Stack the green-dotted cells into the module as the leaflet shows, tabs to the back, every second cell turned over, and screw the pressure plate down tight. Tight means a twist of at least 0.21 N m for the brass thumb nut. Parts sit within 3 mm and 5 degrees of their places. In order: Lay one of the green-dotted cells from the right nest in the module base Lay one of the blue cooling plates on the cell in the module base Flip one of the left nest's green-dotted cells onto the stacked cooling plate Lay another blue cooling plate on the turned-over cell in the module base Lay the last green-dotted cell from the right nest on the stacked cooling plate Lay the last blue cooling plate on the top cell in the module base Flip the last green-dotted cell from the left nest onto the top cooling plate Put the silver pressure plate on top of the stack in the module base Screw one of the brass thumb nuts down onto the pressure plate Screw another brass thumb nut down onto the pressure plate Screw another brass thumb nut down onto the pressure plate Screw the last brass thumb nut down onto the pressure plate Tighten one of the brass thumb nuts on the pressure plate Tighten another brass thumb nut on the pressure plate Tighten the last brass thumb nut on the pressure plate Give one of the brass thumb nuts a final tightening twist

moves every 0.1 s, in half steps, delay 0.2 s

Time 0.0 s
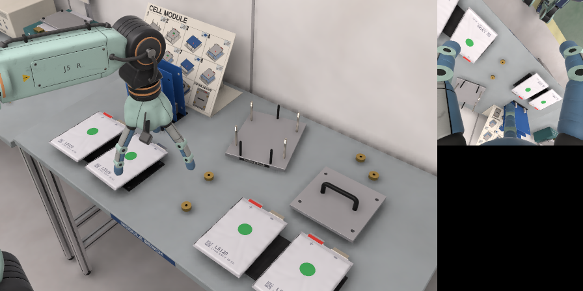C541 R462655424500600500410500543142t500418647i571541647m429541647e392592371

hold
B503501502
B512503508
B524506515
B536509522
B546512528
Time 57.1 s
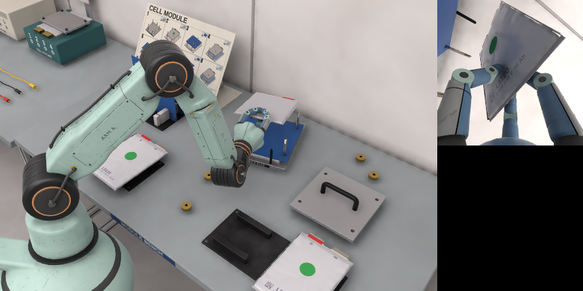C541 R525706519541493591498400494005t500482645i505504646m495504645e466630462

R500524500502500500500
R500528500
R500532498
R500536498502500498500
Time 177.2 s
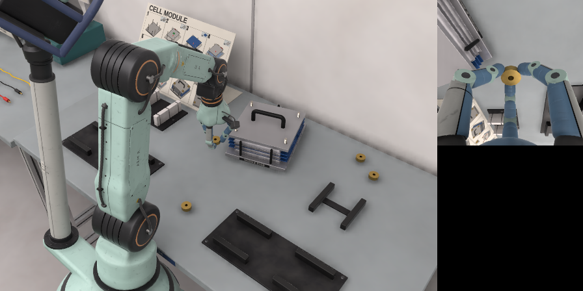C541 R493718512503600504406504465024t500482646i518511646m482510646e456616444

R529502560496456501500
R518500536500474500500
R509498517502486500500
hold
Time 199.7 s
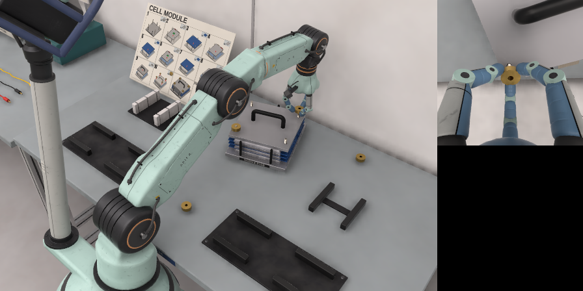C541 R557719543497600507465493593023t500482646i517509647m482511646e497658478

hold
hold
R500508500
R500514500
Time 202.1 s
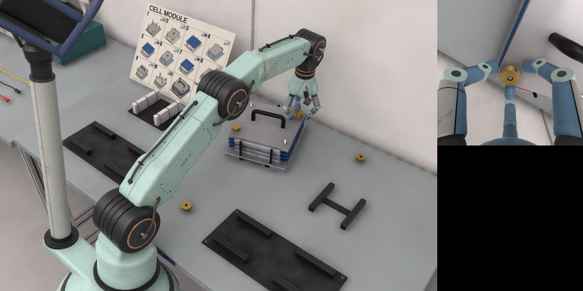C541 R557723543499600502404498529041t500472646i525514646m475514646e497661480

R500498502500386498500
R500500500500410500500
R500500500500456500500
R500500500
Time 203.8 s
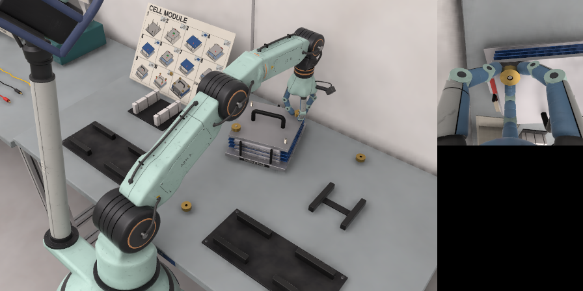C541 R557723543500600500411500454026t500478647i518510647m483511647e497661481

R500500500500608500500t500511496m512492494
R500500500500608500500
R500498500500608500500t500509496i486494494
R500498500500608500500m511491494
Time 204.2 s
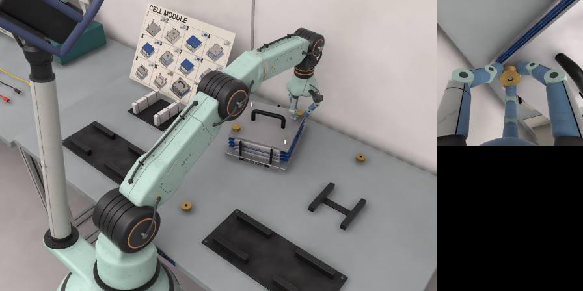C541 R557724543500600500405500531024t500480646i517509646m483511646e497661481

R500498500500610500500
R500498500500610500500
R500500500500610502500
R502500500500608502500
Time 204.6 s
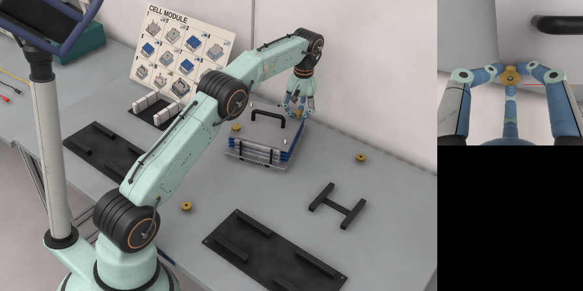C541 R557724543501600500460500592024t500480646i517509646m483511646e496661481

R502498500500610500500i486495494
R500498500500608500500
R500500500500608500500
R500498500500610500500
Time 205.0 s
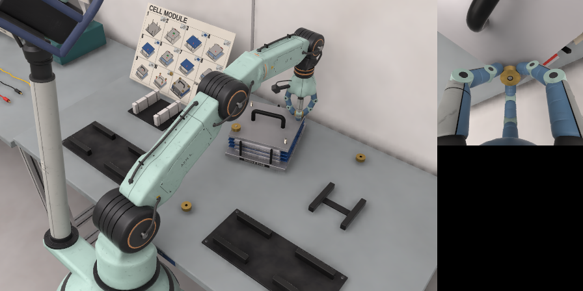C541 R557724543500600500540500592024t500480646i517509647m483510646e497661481

R500498500500610500500i485496493
R502498500500608500500
R502498500500608500500
R500498500500610500500
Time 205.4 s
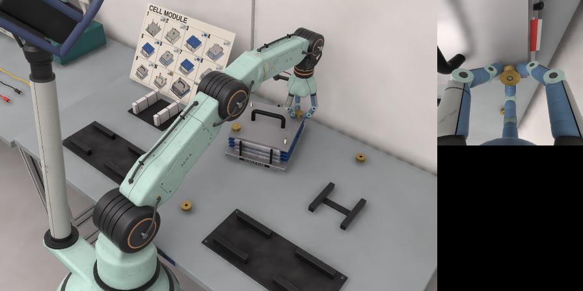C541 R558724543500600500595500532024t500480646i517509646m483510646e497662481

R500498500500610500500
R500498500500608500500
R500498498500610500500
R500498498500608500500
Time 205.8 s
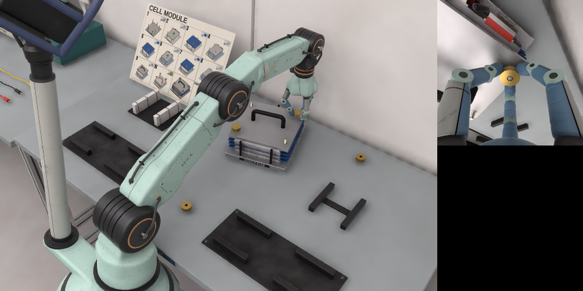C541 R558724543500600500587500451024t500480646i516510646m483510646e497662481

R500498500500608500500
R500498500500608500500
R500498500500610498500
R500498500500608498500
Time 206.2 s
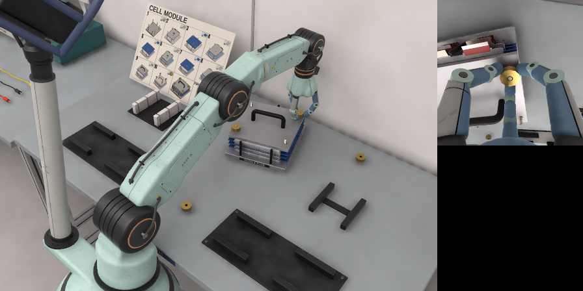C541 R558724543500600500523500403024t500480646i516510646m483510646e497662481

R500498500500610500500
R500498500500586500500
R500498500500542500500i487495494m512493494
hold
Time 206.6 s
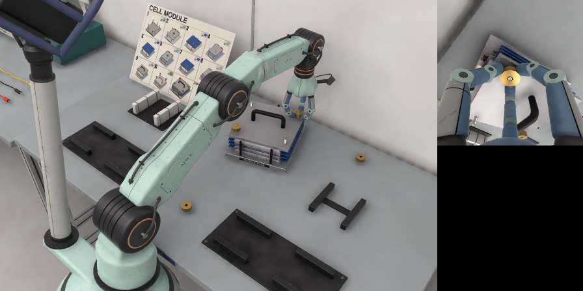C541 R558724543500600500450500413024t500480646i516510646m482510646e497662481

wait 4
R498496500
hold
hold
R500496500500498500500t500507497i490496495m510495495
R500496500500486500500t500502499i496499499m503498499
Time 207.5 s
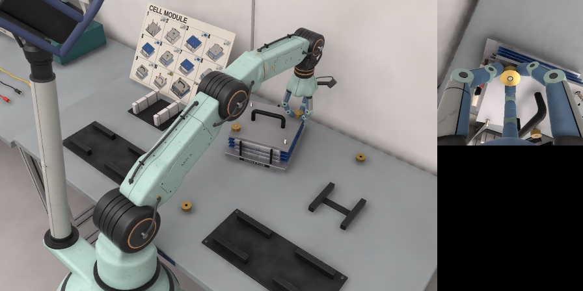C541 R558724543500600500446500416024t500480646i516510646m483510646e497661481

R500498500500448500500t500499500i501500500m499500500
R500498500500412500500t500497500i503501500m498502500
R500500500500396500500t500495500i505501500m497503500
R500502500500392500500t500493500i508503499m495505499
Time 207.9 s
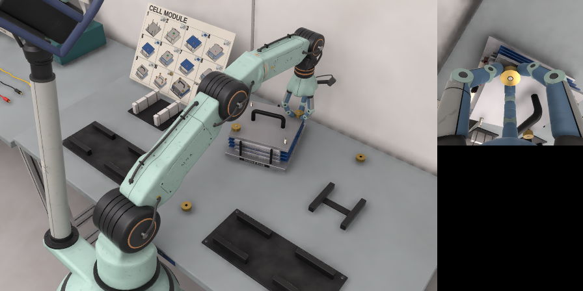C541 R558723543500600500471500404027t500479646i517512647m480510647e497662481

R500502500500390500500m495503500
R500500498500392500500i504502500m497501500
R500500498500390500500
R500500500500390500500
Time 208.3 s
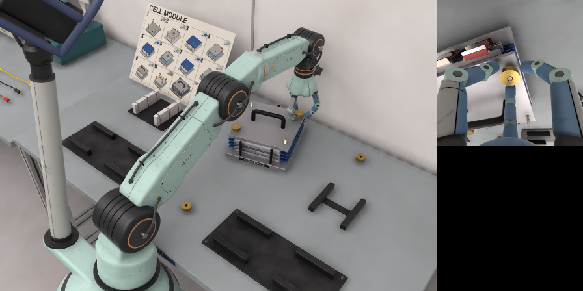C541 R558724543500600500550500414040t500472646i524514646m476515646e497662481

R500500500500392500500
R500500500500392500500
R500500500500392500500
R500500500500392500500
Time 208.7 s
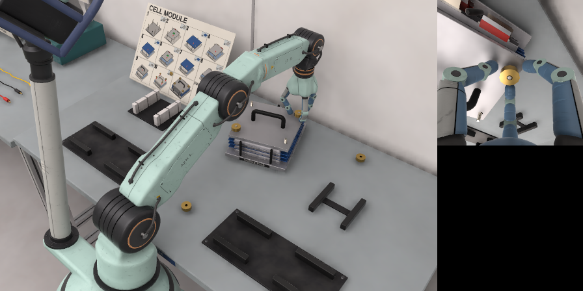C541 R558724543500600500598500480041t500472646i525514647m475514646e497661481

R500500500500390500500
R500500500500390500500
R500500500498390500500
R500500500498392500500
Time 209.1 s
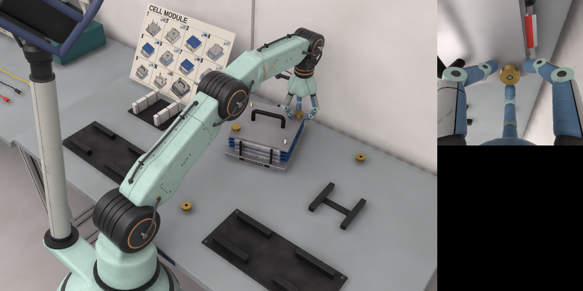C541 R558723543500600501581500559041t500472646i525514647m475514646e497661481

R498500500500390500500
R498500500500390500500
R500500500500390500500
R500500500500390500500
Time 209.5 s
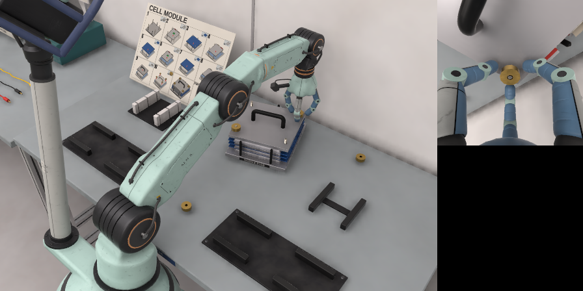C541 R558723543500600500511500599041t500472646i525514647m475514646e497661481

R500500500500392500500
R500500500500392500500
R500500500500390500500
R500500500500390500500
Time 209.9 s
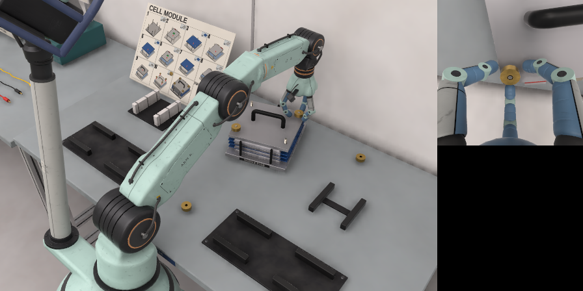C541 R557723543500600500442500581041t500472646i525514647m475514646e497662481

R500500500500390500500
R500500500500390500500
R500500500500390500500
R500500500500400500500
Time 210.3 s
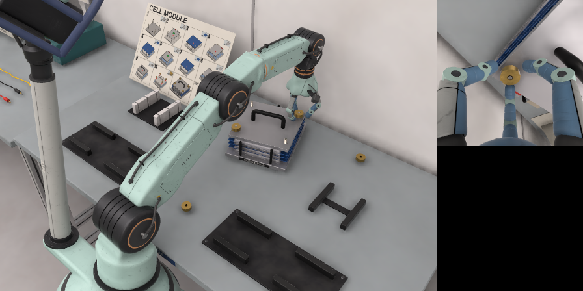C541 R557724543500600500401500512041t500472646i525514647m475514646e497662481

R500500500502436500500
hold
hold
hold
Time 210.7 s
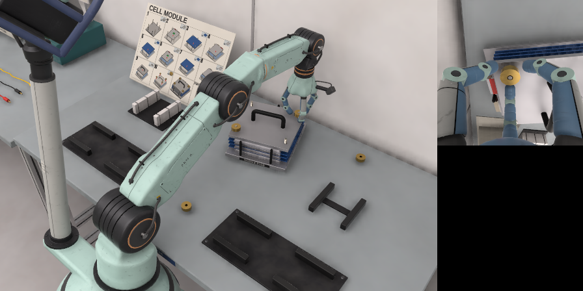C541 R557724543500600500416500445041t500472646i525514647m475514646e497661481

hold
hold
hold
R500502500
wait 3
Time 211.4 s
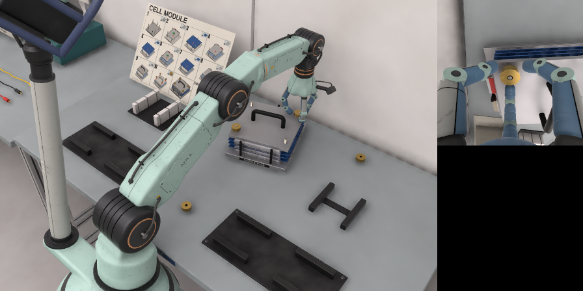C541 R557724543500600500416500445041t500472646i525514647m475514646e497661481

Rt500504500i496498500m504498500
hold
Rt500504500i496497500m504498500
Rt500504500i496497500m504498500
Rt500504500i496497500m504498500
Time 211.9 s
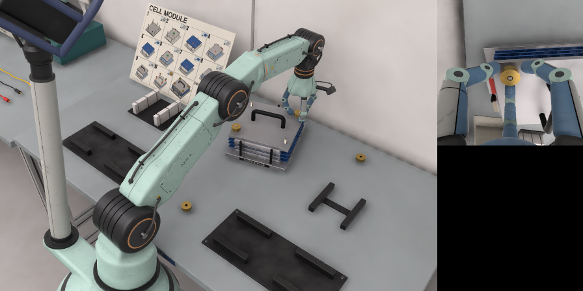C541 R557724543500600500416500445034t500476646i522513647m479512646e497661481

Rt500504500i495498500m504498500
Rt500504500i495498500m504497500
Rt500499500i499500499m501499499
Rt500504498i494497497m506496497
Rt500508496i489494494m511494494
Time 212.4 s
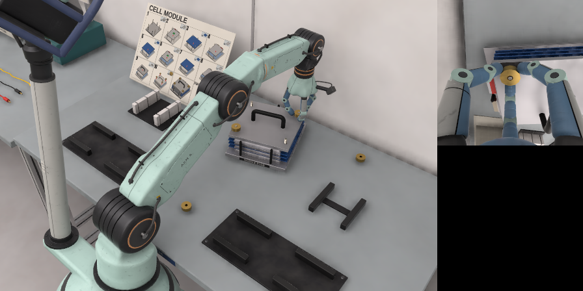C541 R557724543500600500416500445026t500479647i518510647m481511647e497661481

Rt500510495i487492493m514492493
hold
R502498500500524498500t500509497
R502498500500568498500
R502498500500600500500
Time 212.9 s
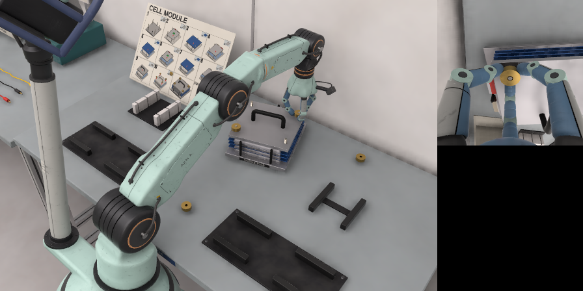C541 R557724543500600500415500447024t500480645i517510646m483510646e497661481

R502498500500608500500m512492494
R500498498500610500500
R500498498500610500500
R500498500500610502500
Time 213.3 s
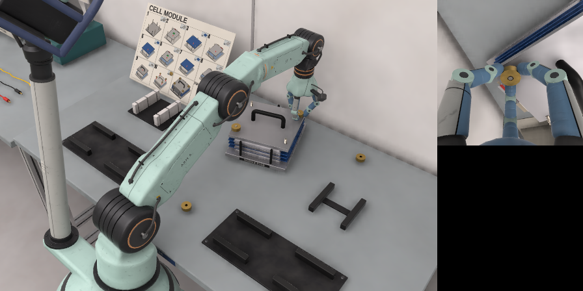C541 R558724543500600500402500518024t500481646i518510646m483511646e496661481

R500498500500612500500
R500498498500610500500
R500498498500608500500
R500498500500610500500
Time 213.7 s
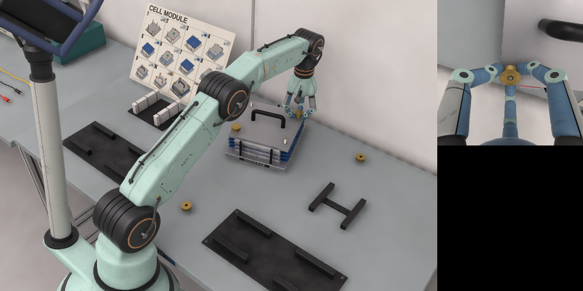C541 R558724543500600500448500585024t500480646i518509646m483510646e497661481

R500498500500610500500
R500498500500608500500
R500498500500610500500
R500498500502610500500
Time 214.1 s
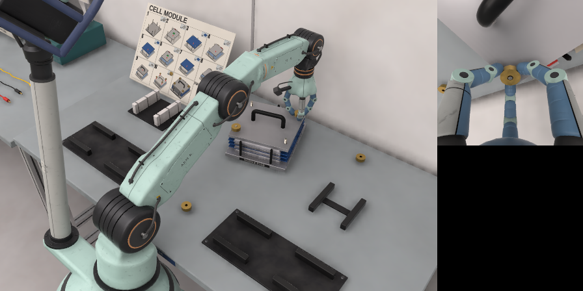C541 R558724543500600500527500596024t500480646i518509646m483510646e497662481

R500498500502610500500
R500498500500612500500t500509495i487495494m511493494
R500498500500610500500
R500498500502610500500
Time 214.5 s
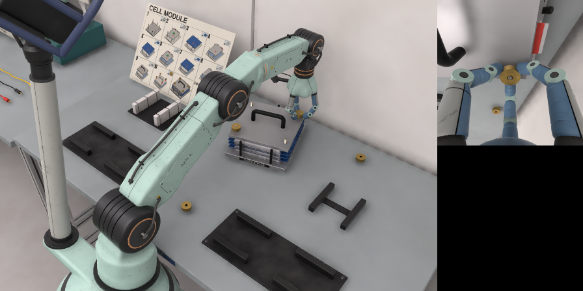C541 R558724543500600500585500553024t500480646i518509646m483510646e497662481

R500498500502610500500
R500498500500612500500
R500498502500610500500
R500498502500608500500
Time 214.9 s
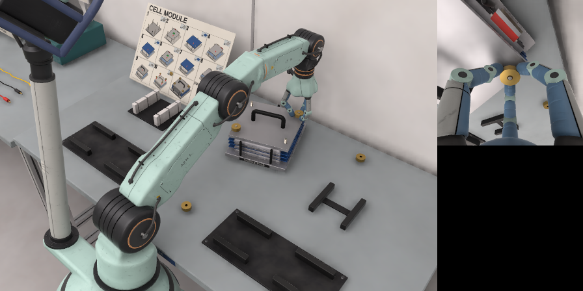C541 R558724543500600500593500462024t500480646i517509646m483510646e497661481

R500498500500610500500
R500498500500610500500
R500498500500610500500
R502498500500610500500
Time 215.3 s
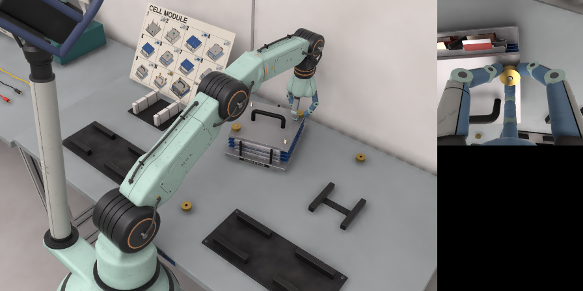C541 R557724543500600500534500406024t500480646i517510646m483510646e497662481

R502498500500610500500
R500498500500584498500
R500498500500540498500
R500498500500510500500
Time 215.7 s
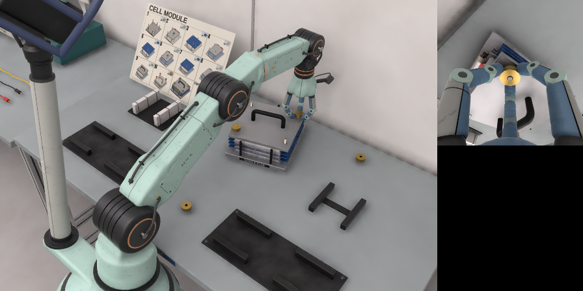C541 R557724543500600500455500411024t500480645i517510646m482510646e497661481

hold
hold
hold
hold
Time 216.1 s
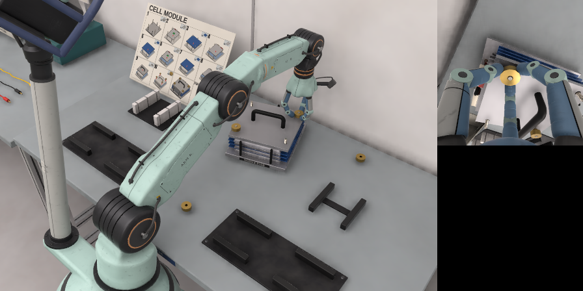C541 R557724543500600500446500416024t500480645i517510646m483510646e497662481

R502496500
hold
Ri488493494
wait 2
R500496500500496500500t500505498i494496497m506496497
R500496500500486500500t500501500i499500500m501500500
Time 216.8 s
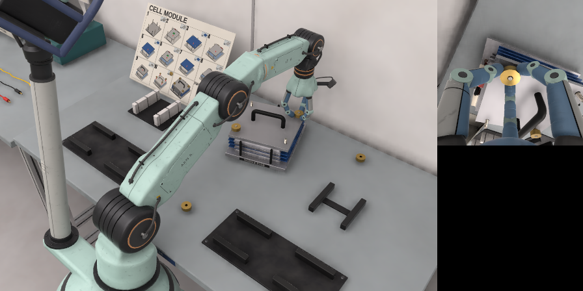C541 R557724543500600500447500415024t500480645i517510646m482510646e497662481

R500496500500450500500t500498500i502501500m498501500
R500496498500412500500t500496500i504502500m497502500
R500500498500394500500t500493500i507503500m495504500
R500502500500392500500t500492500i506503500
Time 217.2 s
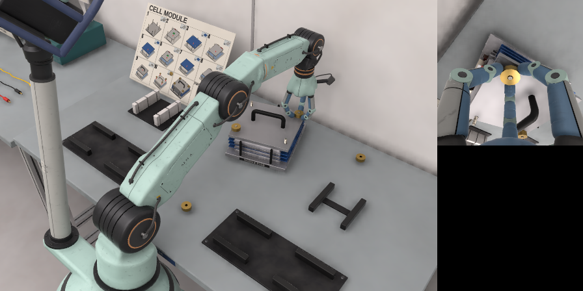C541 R557723543500600500472500404028t500479646i518512647m481511647e497662481

R500500500500390500500t500496501i504502500
R500500500500390500500
R500500500500390500500m499500500
R500500500500390500500
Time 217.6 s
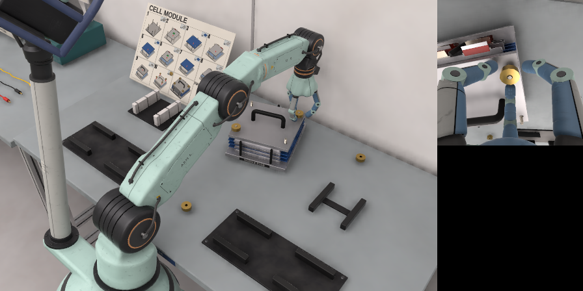C541 R558723543500600500560500420041t500471647i524514646m476514647e497661481

R500500500500390502500
R500500500500390502500
R500500500500392500500
R500500500500392500500
